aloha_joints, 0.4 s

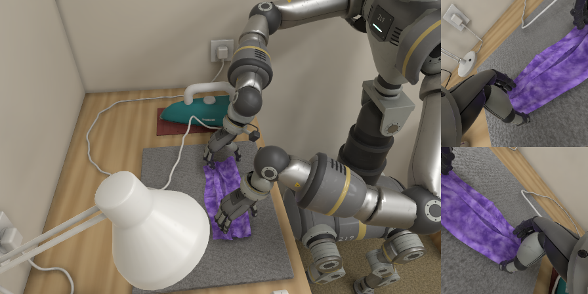R joints 86 0 -105 75 62 -69 83, 547 129 954, -22 -1 -97, 97 4 -23, 61, tips 13 2 104, 18 76 105, 3 76 105, -11 77 102, -23 75 92. L joints 30 48 -25 101 44 -82 26, 537 319 956, -22 -1 -97, -97 -3 22, 61, tips 13 -3 104, 17 -76 105, 3 -76 105, -11 -77 102, -23 -78 90. Torso joints 308. Camera 642 781 1633, -9 -72 -69, -99 12 1
[0.529, 0.844, -0.430, 1.755, 0.773, -1.434, 0.460, 0.75, 0.013, -0.003, 0.104, 0.017, -0.076, 0.105, 0.003, -0.076, 0.105, -0.011, -0.077, 0.102, -0.023, -0.078, 0.090, 1.506, -0.002, -1.839, 1.317, 1.078, -1.203, 1.447, 0.76, 0.013, 0.002, 0.104, 0.018, 0.076, 0.105, 0.003, 0.076, 0.105, -0.011, 0.077, 0.102, -0.023, 0.075, 0.092, 0.308]

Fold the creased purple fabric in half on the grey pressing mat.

[0.543, 0.838, -0.438, 1.740, 0.781, -1.457, 0.454, 0.75, 0.013, -0.002, 0.104, 0.017, -0.076, 0.105, 0.003, -0.076, 0.105, -0.011, -0.077, 0.102, -0.023, -0.077, 0.091, 1.501, -0.004, -1.829, 1.305, 1.104, -1.207, 1.423, 0.76, 0.013, 0.003, 0.104, 0.018, 0.076, 0.105, 0.003, 0.076, 0.105, -0.011, 0.076, 0.102, -0.023, 0.077, 0.091, 0.308]
